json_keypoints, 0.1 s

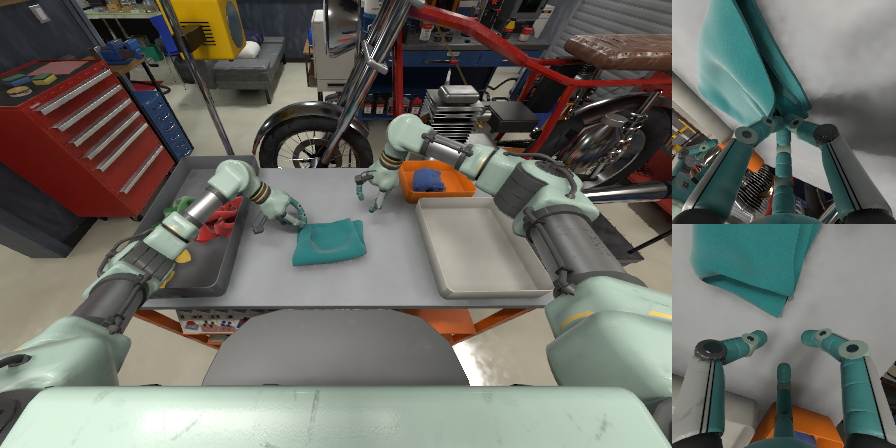R 594 -111 970, 0 21 -98, 100 1 0, 45, tips 0 -30 147, 27 16 147, -26 15 147. L 545 111 924, 1 -59 -81, -1 81 -59, 0, tips 0 8 149, 4 -5 149, -8 -5 148. Base. Head 0 52. Camera 103 0 1488, 61 0 -79, 0 -100 0
{"right": {"points": [594.3, -135.5, 1087.8, 561.6, -111.1, 970.3, 626.8, -110.4, 970.4], "thumb": [0.0, -30.4, 146.5], "index": [26.7, 15.6, 146.6], "middle": [-26.4, 15.3, 146.9]}, "left": {"points": [544.2, 182.3, 1020.7, 544.7, 119.4, 918.0, 544.8, 103.2, 929.9], "thumb": [0.0, 8.0, 148.7], "index": [4.0, -5.1, 148.8], "middle": [-7.5, -4.8, 148.4]}, "base": [0.0, 0.0, 0.000], "head": [0.000, 0.907]}

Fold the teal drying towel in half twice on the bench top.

{"right": {"points": [594.3, -135.4, 1087.8, 561.7, -111.0, 970.3, 626.8, -110.2, 970.4], "thumb": [0.0, -30.8, 146.1], "index": [26.8, 15.7, 146.5], "middle": [-26.6, 15.0, 147.1]}, "left": {"points": [547.7, 183.0, 1017.0, 548.2, 125.6, 910.3, 548.4, 98.5, 930.1], "thumb": [0.0, -10.5, 138.7], "index": [-15.9, 8.9, 134.1], "middle": [13.7, 8.2, 134.5]}, "head": [-0.001, 0.907]}
